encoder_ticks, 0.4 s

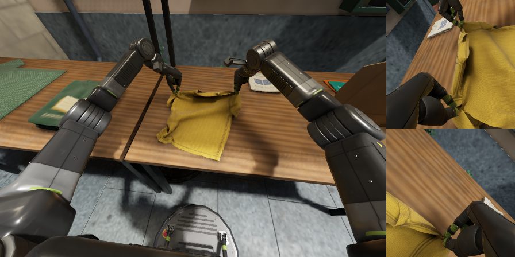R joints 86 20 -65 61 55 -75 29, 693 -137 896, -8 -2 -100, 99 12 -8, 0, tips 12 38 125, 17 51 125, 6 45 63, -10 42 56, -22 42 51. L joints 80 25 -49 57 78 -79 -32, 659 163 898, -5 1 -100, -58 82 4, 0, tips 15 -40 125, 16 -54 126, 6 -45 63, -10 -43 56, -22 -42 51. Torso joints 215. Base. Camera 133 10 1293, 60 8 -79, 11 -99 -1
3030,2279,1304,2739,2671,1197,2381,0,12,38,125,17,51,125,6,45,63,-10,42,56,-22,42,51,2964,2327,1486,2691,2932,1149,1689,0,15,-40,125,16,-54,126,6,-45,63,-10,-43,56,-22,-42,51,215,0,0,2048

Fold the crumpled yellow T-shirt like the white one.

2998,2219,1300,2599,2611,1349,2359,0,17,59,117,21,31,117,6,45,63,-11,42,57,-21,41,52,2965,2261,1482,2536,2899,1249,1564,0,19,-76,108,23,-19,107,6,-45,63,-10,-43,56,-22,-42,51,215,0,0,2048
